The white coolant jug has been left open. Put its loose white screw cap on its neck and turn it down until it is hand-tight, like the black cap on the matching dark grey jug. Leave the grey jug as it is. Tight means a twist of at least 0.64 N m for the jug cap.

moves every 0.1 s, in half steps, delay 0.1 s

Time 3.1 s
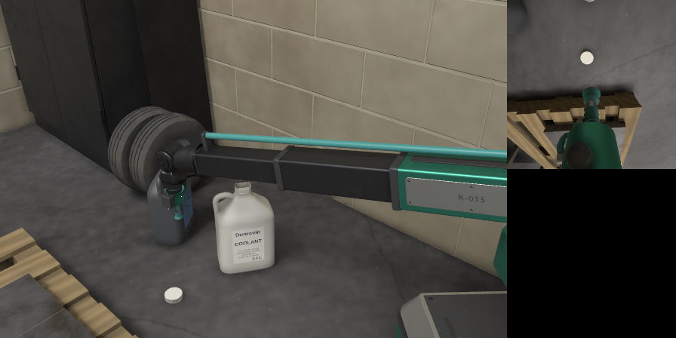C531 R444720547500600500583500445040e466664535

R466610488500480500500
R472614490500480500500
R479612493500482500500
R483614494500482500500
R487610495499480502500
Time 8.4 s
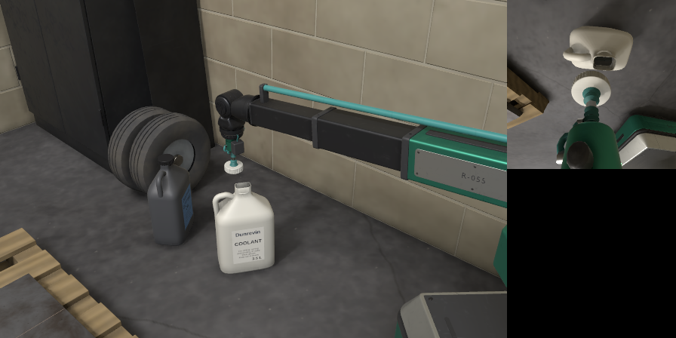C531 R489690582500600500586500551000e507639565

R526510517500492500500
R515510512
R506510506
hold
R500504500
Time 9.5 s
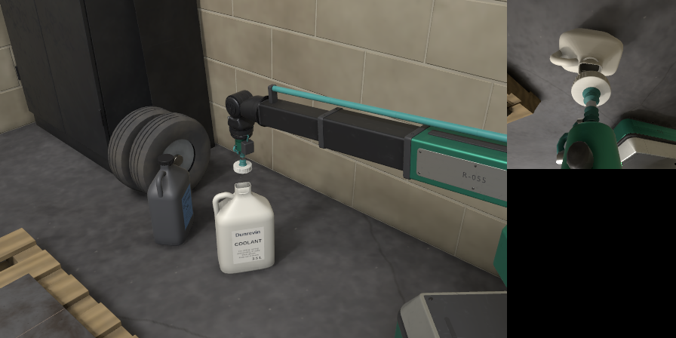C531 R493695585500600500584500554000e510645567

R496554499
R498552499
R500538500
R500528500
R500520500
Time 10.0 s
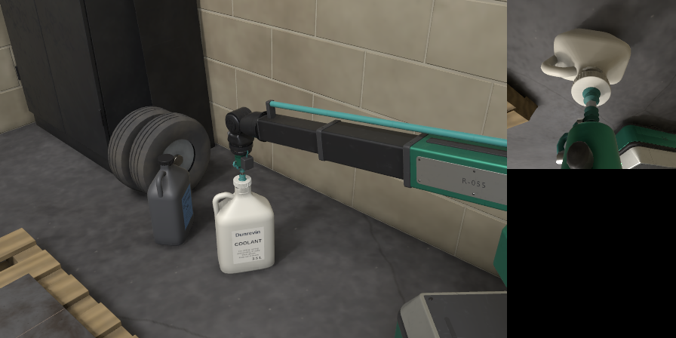C531 R492707585500600500584500554000e509655567

R500516500
R502518501
hold
R502510501
hold
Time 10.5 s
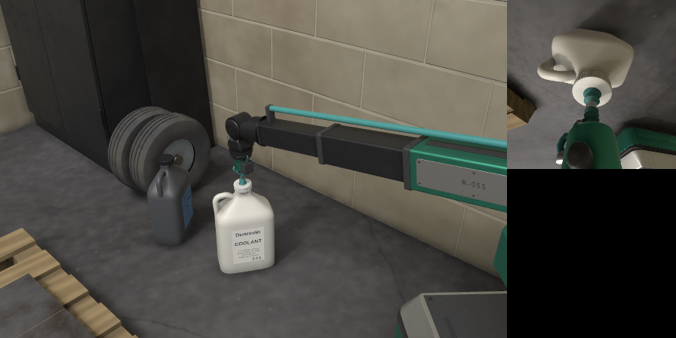C531 R492709585500600500584500554000e510657567

hold
R500506500501528498500
R500508500501560498500
R500508500500584500500
R501510498500600500500
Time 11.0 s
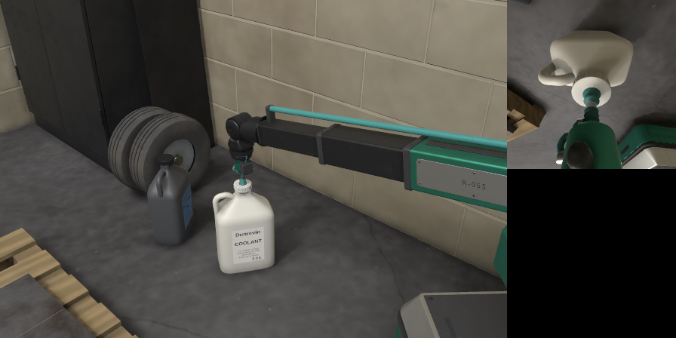C531 R492709585500600500595500530000e510657567

R501512498501606498500
R501512498499610497500
R501514498498610499500
R501516498500606500500
R501516498500606500500
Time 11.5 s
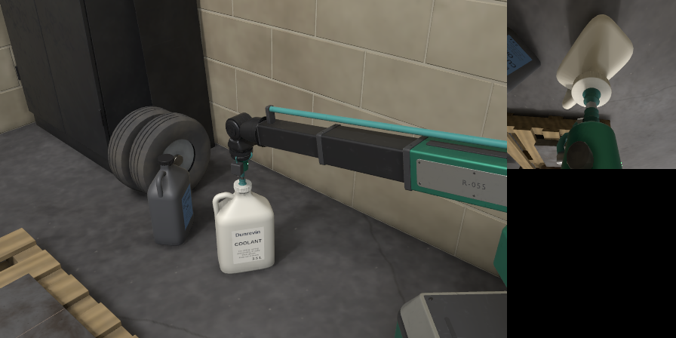C531 R492710585499600500581501441000e509657567

R501518498498608499500
R501520498498608499500
R501520498498608499500
R501520498498608499500
R501522498498610499500
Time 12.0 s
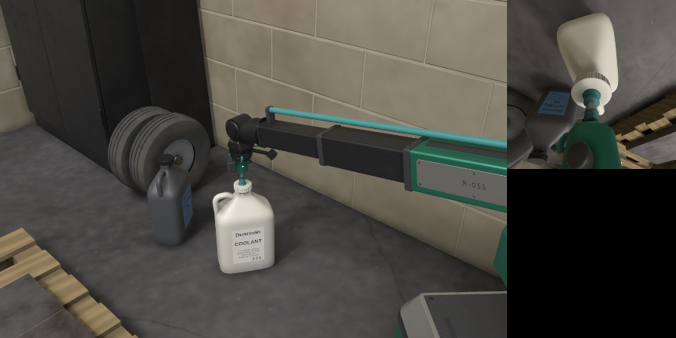C531 R492710585500600501491501400000e509658567

R501522498498608499500
R501522498498608499500
R501524498498608499500
R501524498498608499500
R501524498500608500500
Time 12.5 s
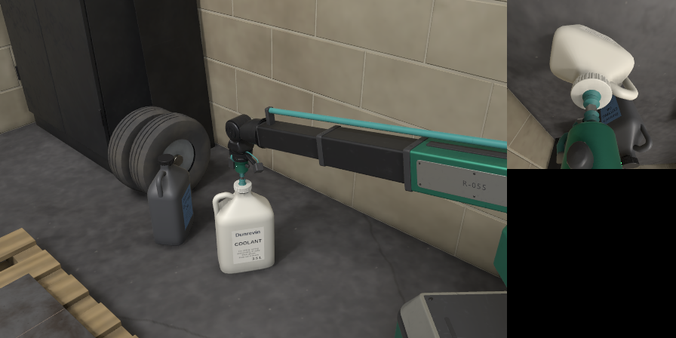C531 R492711585500600500414500449000e509659567

R501524498500608500500
R499526497499606502500
R499526497499608502500
R499528497500608500500
R501530498498610499500
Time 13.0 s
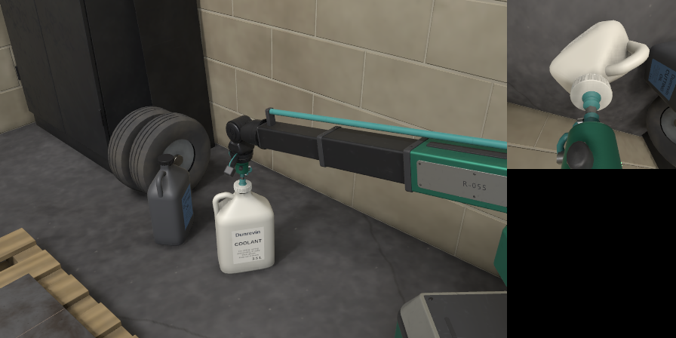C531 R492712585500600501405499531000e509659567

R499532497498610499500
R499534497500608500500
R499536497500610500500
R499538497498612499500
R499538497498614499500
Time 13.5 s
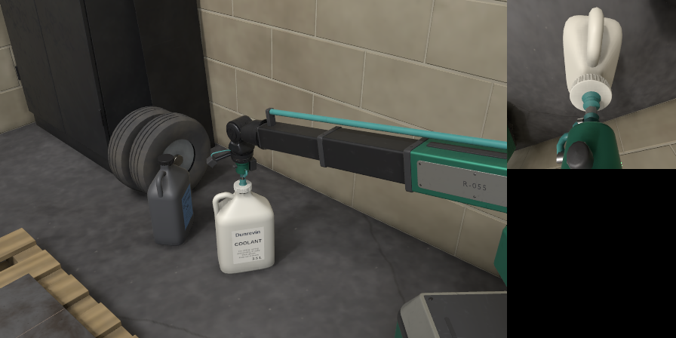C531 R492712585500600501468499595000e509660567

R499538497498610499500
R499506502500478500500
hold
hold
hold
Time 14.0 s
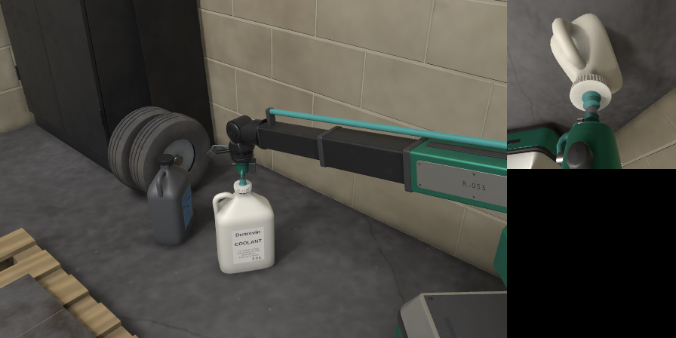C531 R492712585499600501490499599000e510659567

R498510499
R500508500
R500506500
R500504500
R500508500
R500514500498500499500
R501520498498506499500
R501526498500514500500
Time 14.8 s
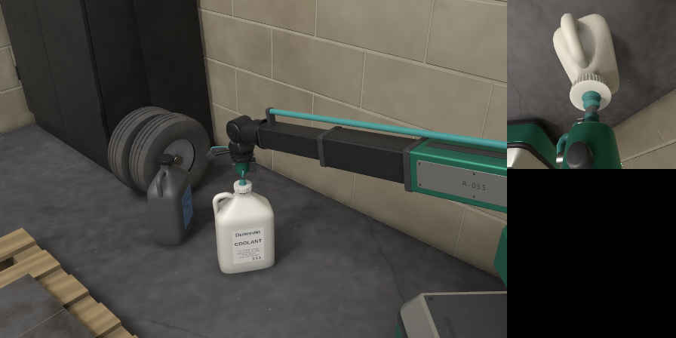C531 R492712585499600500489500599000e510659567

R501530498501524498500
R501534498499534497500
R501536498498538499500
R501536498498542499500
R501534498498538499500
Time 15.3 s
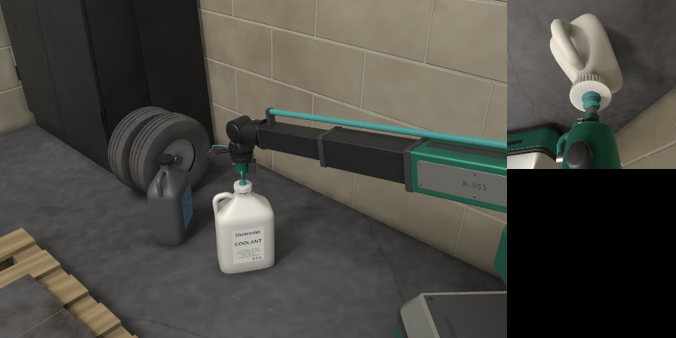C531 R492712585499600501510499599000e509660567

R501534498498532499500
R501534498498522499500
hold
R500506500500498500500
hold
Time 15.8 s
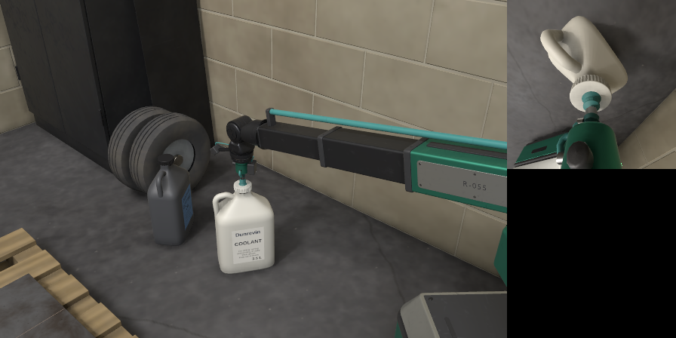C531 R492712585499600500526500596000e510659567

hold
hold
hold
R500502500500498500530
R500496500
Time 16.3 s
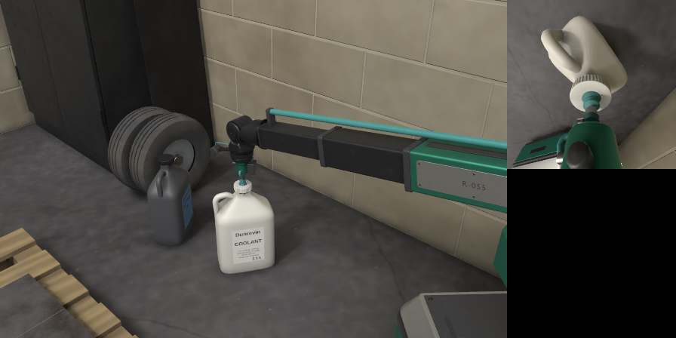C531 R492712585499600501526500597000e510659567

R500490500
R500480500
R500464500
R500438500
R498414499
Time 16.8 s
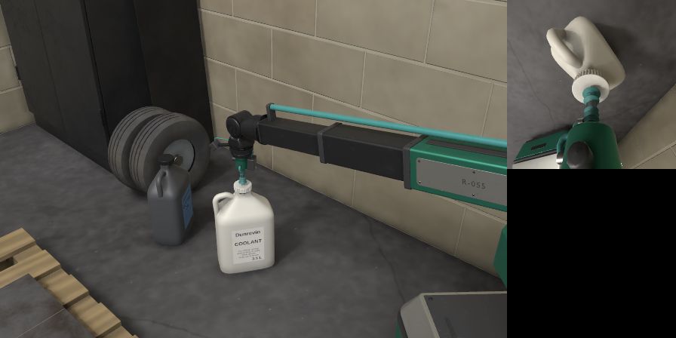C531 R492702585499600501525500597040e510652567

R500408500
R500410500
R500424500
R500448500
R499466502
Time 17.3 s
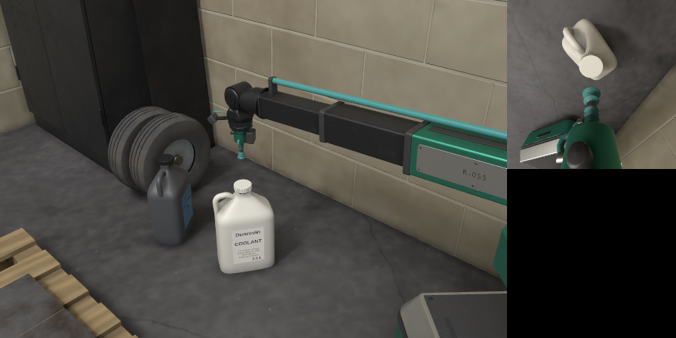C531 R492683585499600501525500597040e510634567

R500488500
R500496500
hold
hold
hold
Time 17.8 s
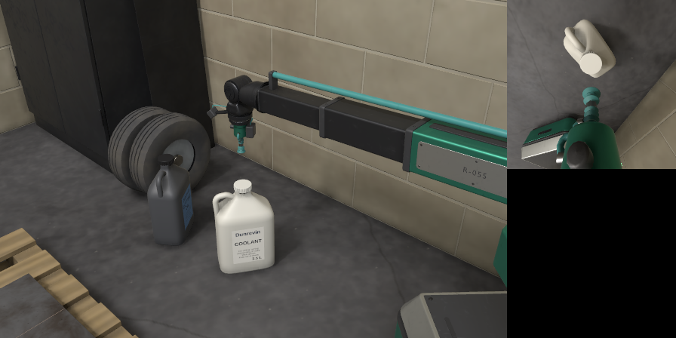C531 R492682585499600501525500597040e510632567

hold
hold
hold
hold
hold
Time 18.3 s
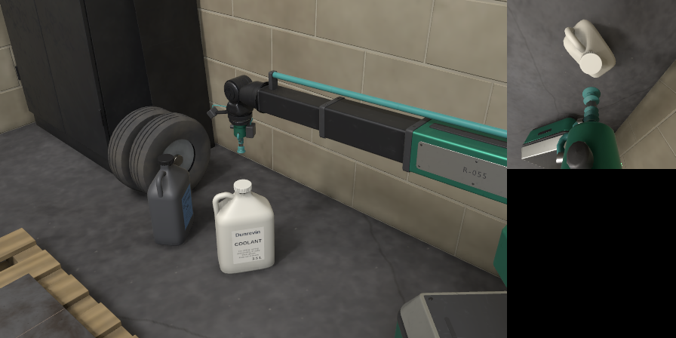C531 R492682585499600501525500597040e510632567

done
